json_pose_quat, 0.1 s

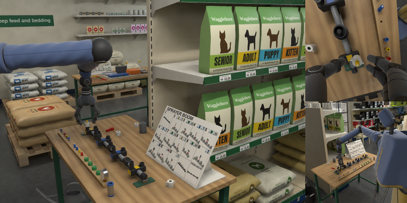R 613 -496 965, 0 4 -100, -45 89 4, 58, tips 0 -41 177, 15 40 178, -15 40 178. Base. Camera -946 -1317 1584, 93 23 -28, 24 -97 -1
{"arm": {"position": [0.613, -0.496, 0.965], "rotation": [0.003, -0.232, 0.972, 0.020], "gripper": 0.058, "thumb": [0.000, -0.041, 0.177], "index": [0.015, 0.040, 0.178], "middle": [-0.015, 0.040, 0.178]}, "base": [0.000, 0.000, 0.000]}

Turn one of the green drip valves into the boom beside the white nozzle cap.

{"arm": {"position": [0.612, -0.496, 0.989], "thumb": [0.000, -0.042, 0.177], "index": [0.015, 0.039, 0.178], "middle": [-0.015, 0.040, 0.179]}}
